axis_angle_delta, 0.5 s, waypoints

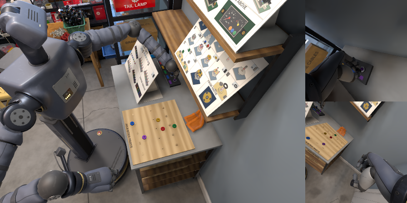R 441 -300 352, 0 0 -100, 76 64 0, 11, tips 17 28 107, 17 66 108, 6 43 74, -10 40 66, -21 39 60. L 521 534 98, 0 2 -100, -3 -100 -2, 5, tips 14 -35 124, 24 -55 126, 6 -55 125, -10 -43 56, -22 -42 51. Base. Camera 662 -400 1082, -19 55 -81, 95 31 -1

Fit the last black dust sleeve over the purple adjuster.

right position: 0.1 -0.1 0.0; gripper: 1.2; thumb: 0.0 0.0 0.0; index: 0.0 0.0 0.0; middle: 0.0 0.0 -0.1; ring: 0.0 0.0 0.0; little: 0.0 0.0 -0.1
left position: -0.8 2.7 -1.4; rotation: -0.05 0.01 1.00 5.1; gripper: 0.0; thumb: 0.4 -1.3 -0.4; index: -0.2 0.9 -0.3; middle: 0.0 0.4 -0.1; ring: 0.0 0.1 0.0; little: 0.0 0.0 0.0
base: 0.0 0.0 0.0
